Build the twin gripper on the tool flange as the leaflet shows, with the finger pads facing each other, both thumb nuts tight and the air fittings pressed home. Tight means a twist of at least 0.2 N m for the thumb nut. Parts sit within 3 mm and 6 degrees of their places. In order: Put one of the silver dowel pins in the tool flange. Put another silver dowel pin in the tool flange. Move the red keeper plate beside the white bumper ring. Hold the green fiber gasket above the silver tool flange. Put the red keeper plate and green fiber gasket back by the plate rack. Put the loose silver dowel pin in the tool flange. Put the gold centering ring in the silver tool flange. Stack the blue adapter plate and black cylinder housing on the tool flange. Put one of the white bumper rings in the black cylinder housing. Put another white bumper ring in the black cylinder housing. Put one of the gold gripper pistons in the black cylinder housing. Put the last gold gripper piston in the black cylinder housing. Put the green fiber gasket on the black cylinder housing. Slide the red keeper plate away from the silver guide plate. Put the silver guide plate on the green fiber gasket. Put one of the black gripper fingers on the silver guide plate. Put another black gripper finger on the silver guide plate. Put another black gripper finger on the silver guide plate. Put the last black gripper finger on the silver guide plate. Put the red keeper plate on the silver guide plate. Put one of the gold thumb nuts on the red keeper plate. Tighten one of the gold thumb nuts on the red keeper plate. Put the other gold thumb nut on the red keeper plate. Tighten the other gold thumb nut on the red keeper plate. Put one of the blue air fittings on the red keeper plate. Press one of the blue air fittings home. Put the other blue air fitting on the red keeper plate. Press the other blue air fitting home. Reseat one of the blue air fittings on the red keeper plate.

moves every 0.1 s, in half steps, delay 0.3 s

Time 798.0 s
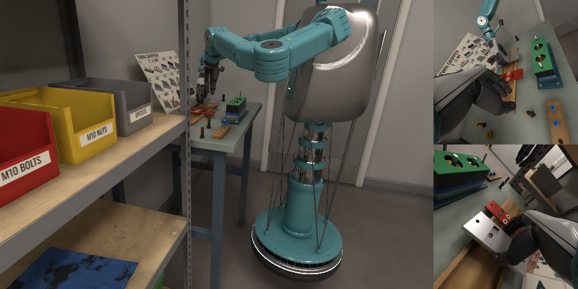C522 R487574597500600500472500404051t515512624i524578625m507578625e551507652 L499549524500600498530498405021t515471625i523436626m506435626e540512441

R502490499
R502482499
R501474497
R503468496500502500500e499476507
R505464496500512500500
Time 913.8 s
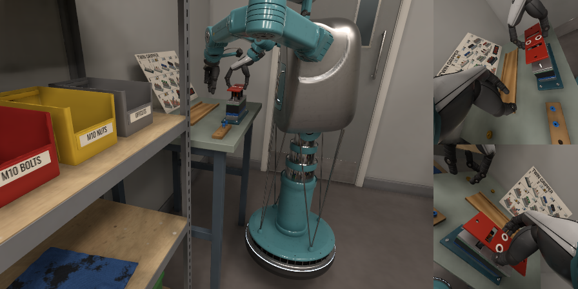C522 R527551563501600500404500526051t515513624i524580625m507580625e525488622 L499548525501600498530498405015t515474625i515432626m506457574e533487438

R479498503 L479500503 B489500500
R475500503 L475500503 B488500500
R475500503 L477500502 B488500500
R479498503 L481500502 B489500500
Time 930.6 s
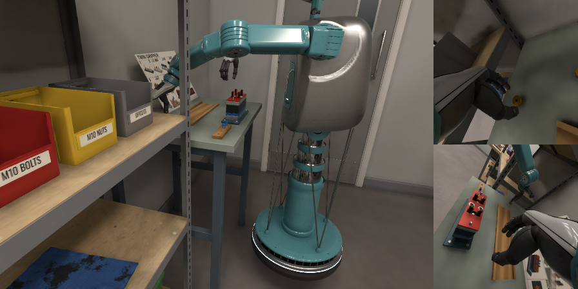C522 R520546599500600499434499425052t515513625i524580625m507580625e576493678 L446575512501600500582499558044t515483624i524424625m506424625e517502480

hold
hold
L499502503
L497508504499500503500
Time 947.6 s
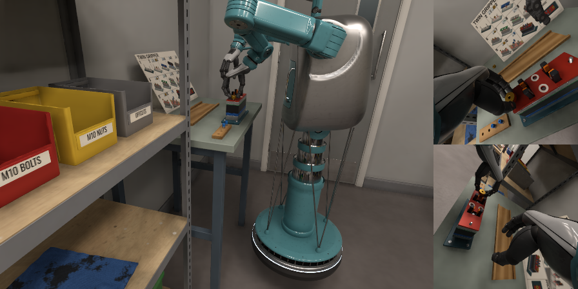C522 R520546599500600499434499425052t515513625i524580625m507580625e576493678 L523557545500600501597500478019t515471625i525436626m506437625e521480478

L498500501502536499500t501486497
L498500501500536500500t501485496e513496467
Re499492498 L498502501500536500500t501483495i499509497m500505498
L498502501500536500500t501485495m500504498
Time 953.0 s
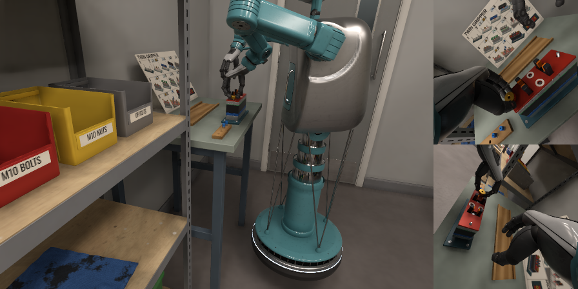C522 R520546599500600499434499425052t515513625i524580625m507580625e575494678 L523557545500600501589500453019t516470625i524436626m506438625e523481469

L498500501501530502500t500496499i500502499m500501499
Lt500501500i500499500m500499500
L498498501500502500500t500502500i500499500
Lt500501500i500498500m500498500
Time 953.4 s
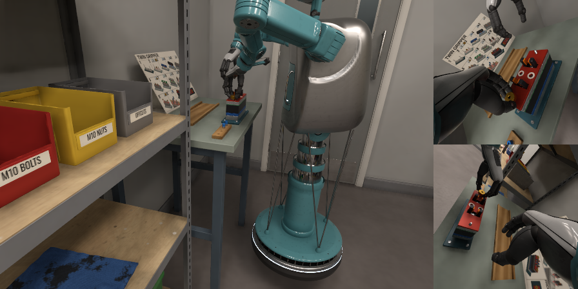C522 R520546599500600499434499425052t515513625i524580625m507580625e576493678 L522557545499600501569501427019t516470625i524436626m506437625e526480461

Lt500502500i500497500m500497500
Lt500504500i500496500m500496500
L500502500
Lt500502500
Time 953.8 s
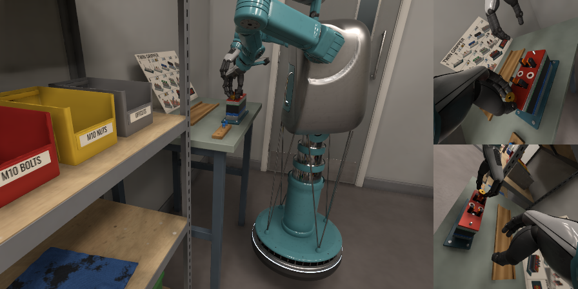C522 R520545599500600499434499425052t515513625i524580625m507580625e576494678 L522557545499600501567501426023t516473625i524434626m506436625e527480460

Lt499500500m500499500
L500500500499496498500e500494504
L502500499499478498500i500501499m501499500
L502500499500456500500
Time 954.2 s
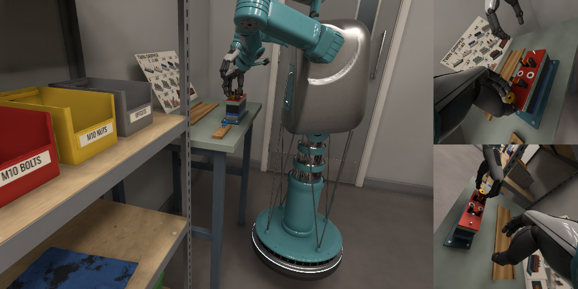C522 R520545599500600499434499425052t515513625i524580625m507580625e576494678 L522557545499600501567501426030t516476625i524430626m506432625e527480460

L502500499500446500500
L500500500500446500500
L501502502500446500500e482498560
Re499496498 L501500502500444500500t500499499
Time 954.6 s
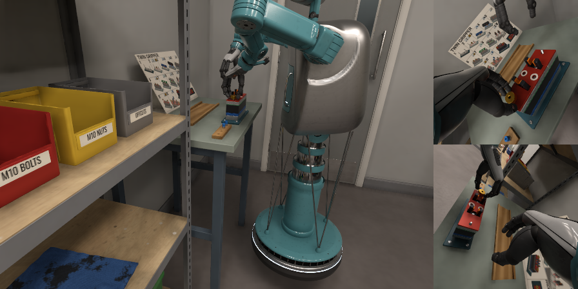C522 R520545599500600499434499425052t515513625i524580625m507580625e575494678 L522557545500600501585500447030t515476625i524431625m507431625e524481466

L500498500500444500500
L502498499500446500500
L503504501499446498500
L501502502499446498500
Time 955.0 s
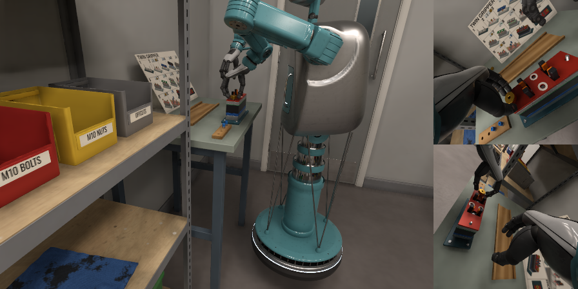C522 R520545599500600499434499425052t515513625i524580625m507580625e575494678 L522557545500600501598500481029t515475624i524431625m507431625e521481476

L501500502500446500500
L502498499500448500500
L502500499498468501500
hold
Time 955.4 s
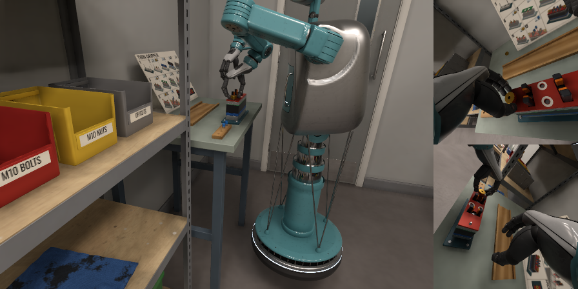C522 R520546599500600499434499425052t515513625i524580625m507580625e575494678 L523557545501600501598499522029t515475624i524431625m507431625e519482488

hold
L500500500500500500500t500499500i500501500m500502500
Lt500493500i500507500m500505500
Lt500491500i500509500
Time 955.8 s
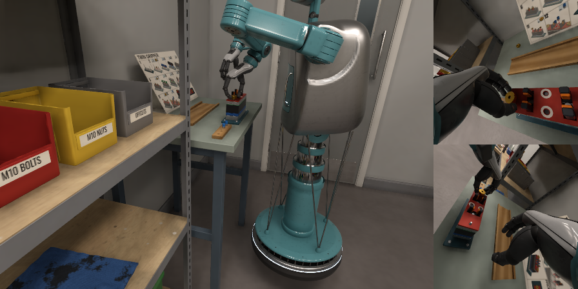C522 R520545599500600499434499425052t515513625i524580625m507580625e575494678 L523557545500600501592500540029t515475624i524431625m507431625e519484494

Lt500497500i499504500m500505500
Lt500502500i499498500m500505500
Lt500496499i499503499m500501499
Lt501489497i499506498m499503498
Lt501487497i499508498
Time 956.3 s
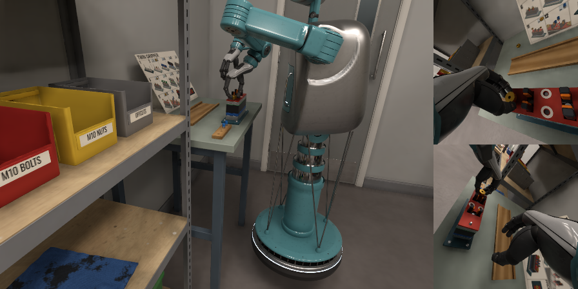C522 R520545599500600499434499425052t515513625i524580625m507580625e576494678 L523557545500600501592500540021t515471625i525435626m507436625e519484494

L500500500500504500500t501489497m500504498
L498500501500524500500
L497500499500544500500
L497500499500552500500m500503499e504488454
L498500501500554500500
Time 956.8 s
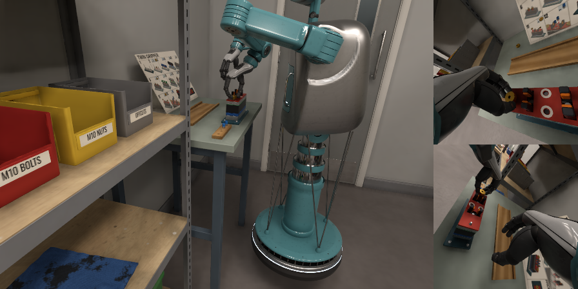C522 R520546599500600499434499425052t515513625i524580625m507580625e576494678 L523557545500600501592500539020t515470624i524435625m506437625e519484493

L498500501500556500500e509490445
Re499494498 L498500501502556499500
L498500501500554500500
L500500500501554502500t501488497m500503499e513498440
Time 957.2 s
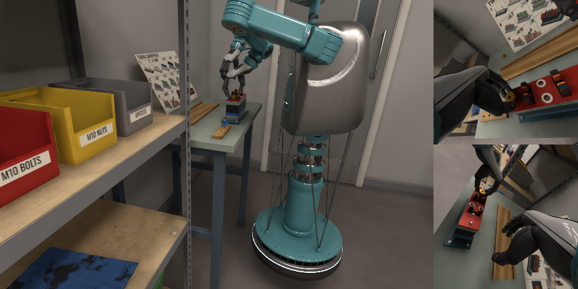C522 R520546599500600499434499425052t515513625i524580625m507580625e575494678 L523557545500600500600500504020t515471624i524435625m507437624e519482484

L500500500501556502500
L498500501500556500500t501489497
L498500501500554500500e520496448
Re500508500 L498500501502550499500
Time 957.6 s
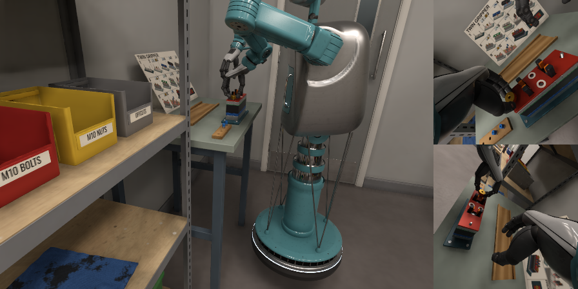C522 R520545599500600499434499425052t515513625i524580625m507580625e576493678 L522557545500600501593501463020t515471624i524435625m506437624e522481472

L498500501502532499500
hold
hold
hold
